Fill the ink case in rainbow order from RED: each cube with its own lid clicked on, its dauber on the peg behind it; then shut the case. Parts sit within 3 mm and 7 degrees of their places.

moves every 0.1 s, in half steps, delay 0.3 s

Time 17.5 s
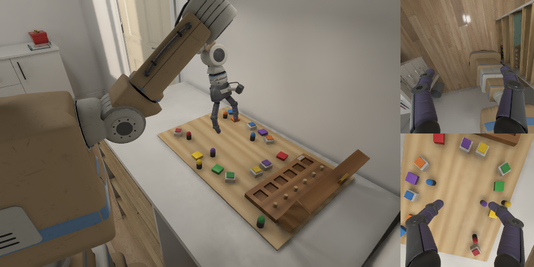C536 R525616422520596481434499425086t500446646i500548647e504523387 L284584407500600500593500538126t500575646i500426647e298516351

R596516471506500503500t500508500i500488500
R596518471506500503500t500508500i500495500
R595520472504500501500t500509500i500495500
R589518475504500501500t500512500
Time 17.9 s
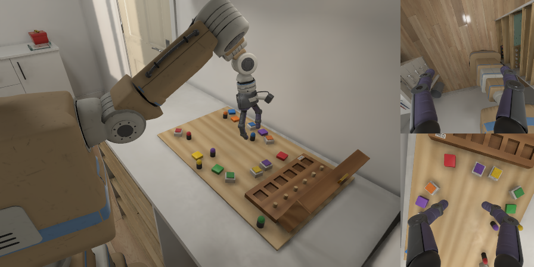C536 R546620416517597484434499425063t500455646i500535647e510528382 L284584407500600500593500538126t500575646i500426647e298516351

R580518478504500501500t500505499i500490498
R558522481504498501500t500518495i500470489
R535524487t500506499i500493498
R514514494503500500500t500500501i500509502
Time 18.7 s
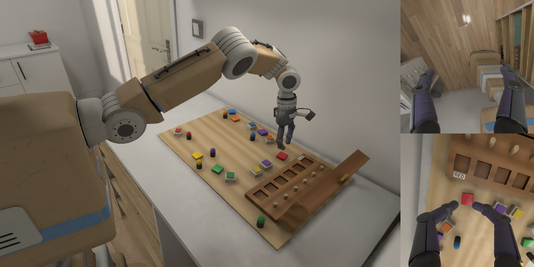C536 R573630409513599489434500425032t500473645i500521645e517543386 L284584407500600500593500537126t500575646i500426647e298516351

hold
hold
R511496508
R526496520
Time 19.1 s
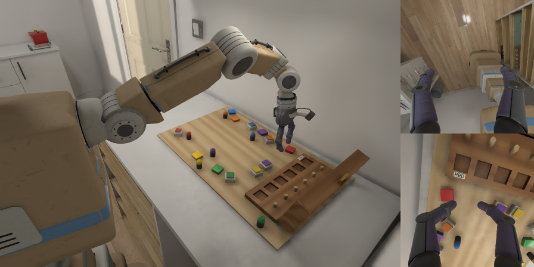C536 R573630409513599489434500425041t500471646i500528646e517543386 L284584407500600500593500538126t500575646i500426647e298516351

R534506528499498499500
R537516531
R530524524500498500500
R520528514
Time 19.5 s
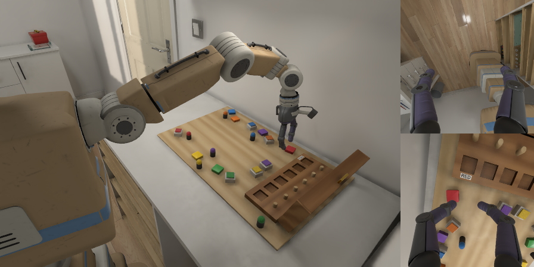C536 R577630413513599489434500425041t500471646i500528646e517547391 L284584407500600500593500538126t500575646i500426647e298516351

R510528504
R501524499
R497520497
R497516497
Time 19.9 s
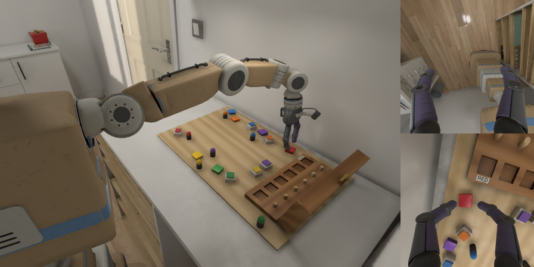C536 R583636418513598487435499424041t500471646i500528646e516560398 L284584407500600500593500538126t500575646i500426647e298516351

R497508497
hold
hold
hold
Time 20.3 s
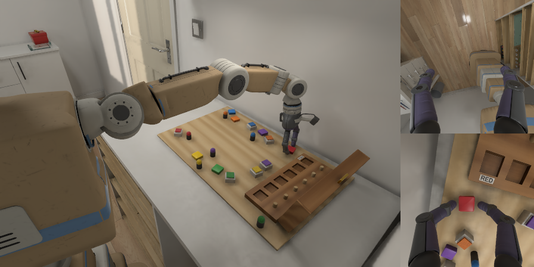C536 R583640418513598488435500424041t500471646i500528646e517564398 L284584407500600500593500538126t500575646i500426647e298516351

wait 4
R496498496
R496502496
Ri500501501
hold
hold
R497498494t500505500i500496500
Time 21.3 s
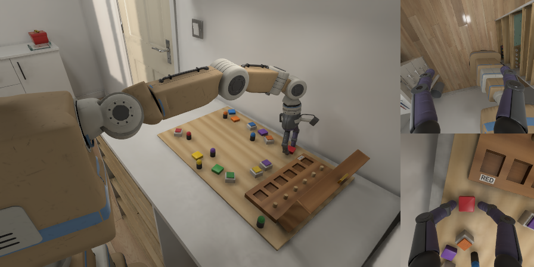C536 R583641418513598488435500424041t500471646i500528646e517564398 L284584407500600500593500538126t500575646i500426647e298516351

R497496494
R497496497i500495500
R497496497t500505500i500495500
Rt500505500i500495500
R496492496t500505500i500495500
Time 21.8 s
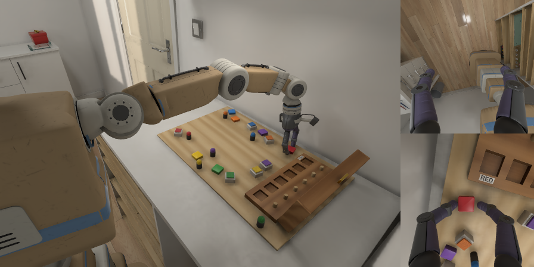C536 R583641418513598488435500424036t500474646i500526646e517564398 L284584407500600500593500538126t500575646i500426647e298516351

R494478497501498499500t500503499i500495499
R487462499501494499500t500508497i500486495
R465450505499492499500t500514494i500477491
R439444510497490500500t500516494i500476490
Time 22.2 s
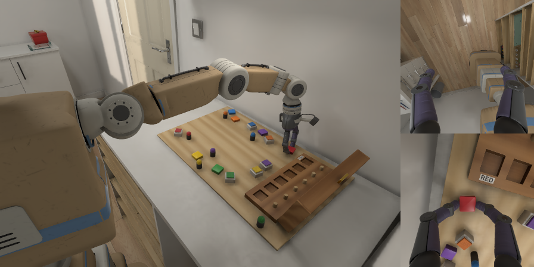C536 R583640418513598488435500424029t500478646i500523647e517563398 L284584407500600500593500538126t500575646i500426647e298516351

R415448515497488500500t500516494i500476490
R397458519499488501500
R388474525499486501500i500476491
R384488529499486501500
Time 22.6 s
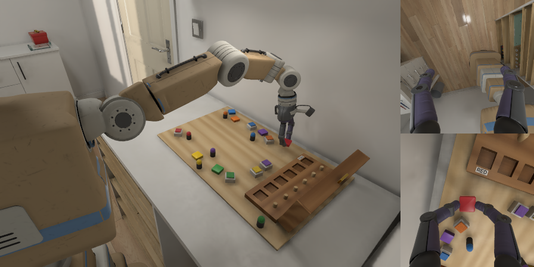C536 R576631420515598489439500421026t500479645i500522646e515550397 L284584407500600500593500538126t500575646i500426647e298516351

R384496529499486501500
R383498531500486503500
R383498531500486503500
R383496531500486503500
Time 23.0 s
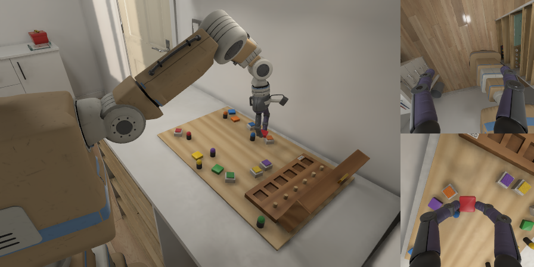C536 R554626426516598490447500415026t500479645i500521646e511534390 L284584407500600500593500538126t500575646i500426647e298516351

R383498531500486503500
R384498529500488503500
R381498529500488503500
R383500531500486503500
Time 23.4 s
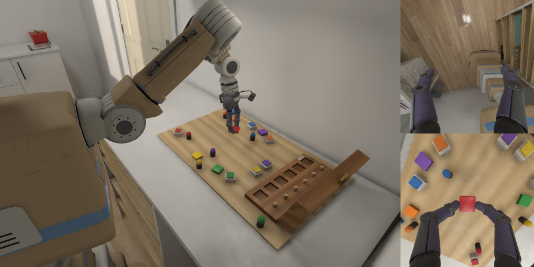C536 R529626433517598492457500410026t500479645i500521646e507529391 L284584407500600500593500538126t500575646i500426647e298516351

R384500529499486504500
R391500528499488504500
R393500526500488503500
R396500526500488503500e452512551
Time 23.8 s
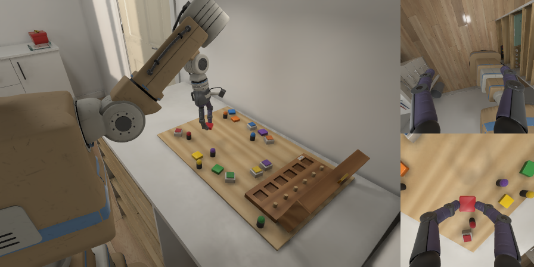C536 R504626440518598493467500406026t500479645i500521646e500527398 L284584407500600500593500538126t500575646i500426647e298516351

R411502522500488503500e464522546
R425504519500488503500t500513496i500480493e466522540
R452510512500490503500t500515495i500477492e476520530
R473514504500492503500t500510497i500484495e487518521
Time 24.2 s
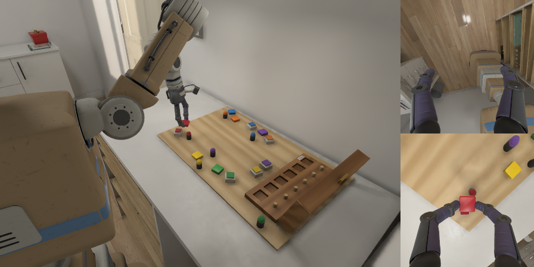C536 R481626446518598494476499403026t500479645i500521646e489527408 L284584407500600500593500538126t500575646i500426647e298516351

R489510500t500507498i500489497e494514514
R496502499500498500500
hold
hold
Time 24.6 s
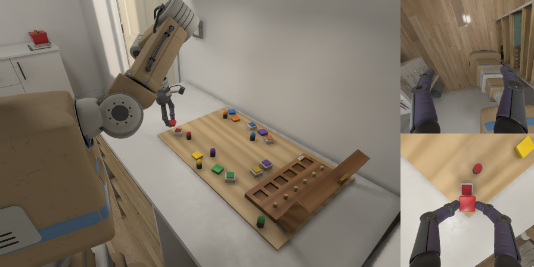C536 R470629450517598495483498401026t500478646i500521646e485531414 L284584407500600500593500537126t500575646i500426647e298516351

R500496497501500501500
R503498497t500510497i500486495
R517500494500502500500t500517494i500476490
R530504493500504500500t500522491i500468485
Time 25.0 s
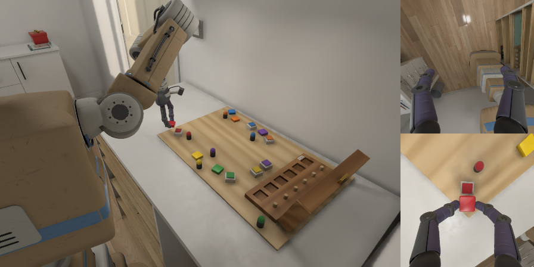C536 R469630450517598495484498401027t500478646i500522646e484531415 L284584407500600500593500538126t500575646i500426647e298516351

R532506493
R527506493500502500500t500522490i500468485
R514508494501502499500
R504510496
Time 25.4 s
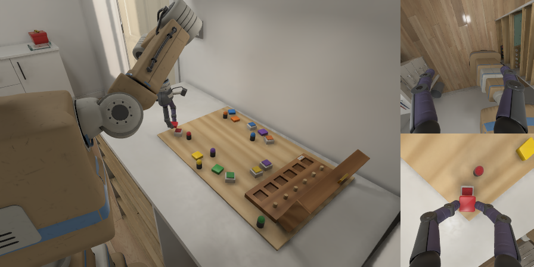C536 R472630449517598495483498401026t500479646i500521646e487532414 L284584407500600500593500538126t500575646i500426647e298516351

R499510496
R499510499
R499510499
R500510497
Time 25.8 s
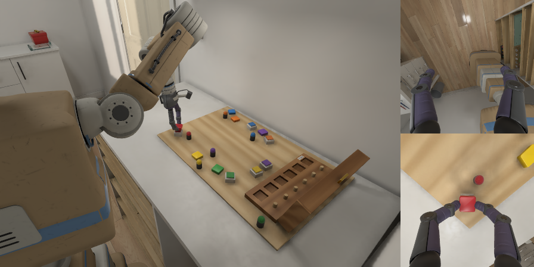C536 R476633449517598495482498402026t500479645i500521646e490534414 L284584407500600500593500538126t500575646i500426647e298516351

R499508496
R499506496
R499508496t500524489i500464482
R500510497t500528487i500459477
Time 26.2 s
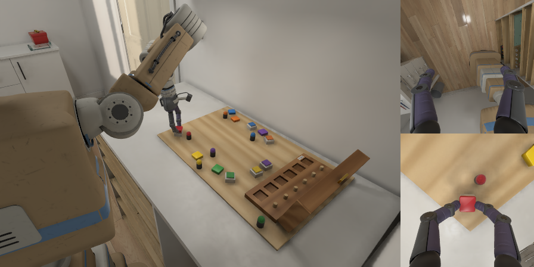C536 R476636449517598495482498402026t500479645i500521646e490535415 L284584407500600500593500538126t500575646i500426647e298516351

R500512497t500532483i500454471
R500514497t500536480i500450466
R501516496t500539476i500446460
R501518496t500542472i500443454
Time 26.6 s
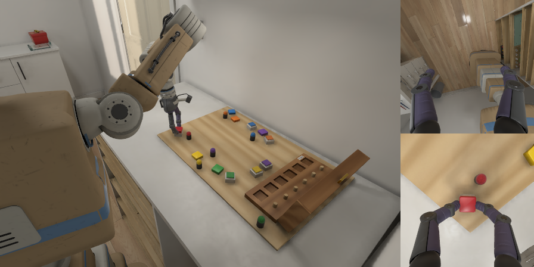C536 R476637449517598495482498402025t500480645i500521646e489536415 L284584407500600500593500538126t500575646i500426647e298516351

R501518496
hold
hold
R500500494t500537478i500447462
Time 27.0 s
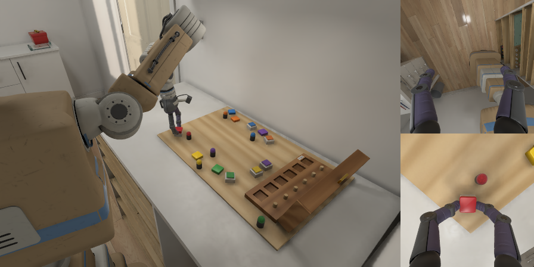C536 R476637449517598496482499402024t500481644i500521645e489536416 L284584407500600500593500538126t500575646i500426647e298516351

R500480494t500533482i500451469
R504464493500498500500t500530485i500455473
R508452491500494500500t500525489i500461480
R523448486499490499500t500519493i500469487
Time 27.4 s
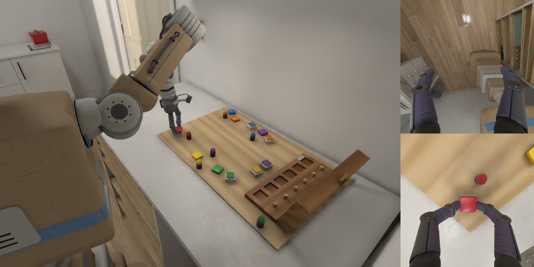C536 R476637449517598495482498402024t500481644i500522646e489536415 L284584407500600500593500538126t500575646i500426647e298516351

R541450478499486499500t500513496i500478492
R558456473499486499500t500513496i500480493
R573462465497484497500e535486453
R590476457496482496500t500517494i500477491e536486446
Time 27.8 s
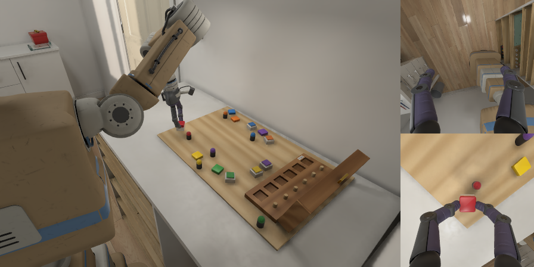C536 R480628447517598495487498401026t500479645i500521646e492531411 L284584407500600500593500538126t500575646i500426647e298516351

R604486451497482494500t500519492i500473489e541492439
R611494447499480496500t500522491i500470487e541496436
R616500445497480494500t500524489i500467484
R616500445497480494500t500526488i500464481
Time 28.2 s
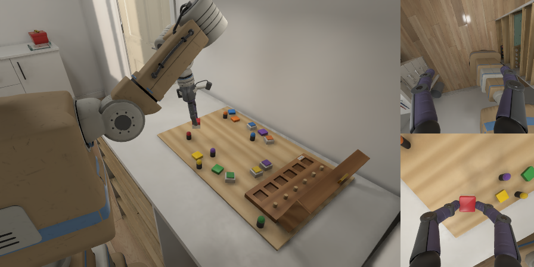C536 R495622441519598496498496400026t500479646i500521646e501528399 L284584407500600500593500537126t500575646i500426647e298516351

R616500445497480494500
R616498445499480493500
R616496445499480493500
R614496447499480493500
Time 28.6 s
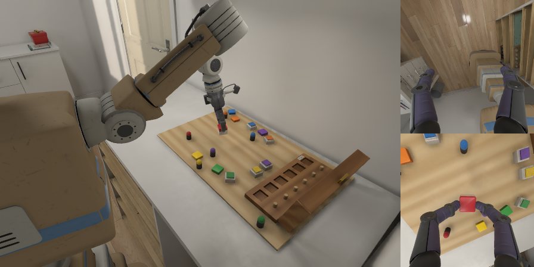C536 R522622429521598497515494401025t500480645i500521646e510528384 L284584407500600500593500538126t500575646i500426647e298516351

R614498447500482494500
R617500444499480496500
R616500445497480494500
R617500447499480493500
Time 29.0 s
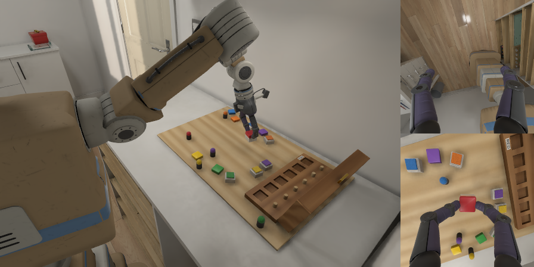C536 R544623419524597499527493404025t500480645i500521646e513528373 L284584407500600500593500538126t500575646i500426647e298516351

R614500447501480493500
R601500451500480494500
R589504458500482494500
R565512471500482494500
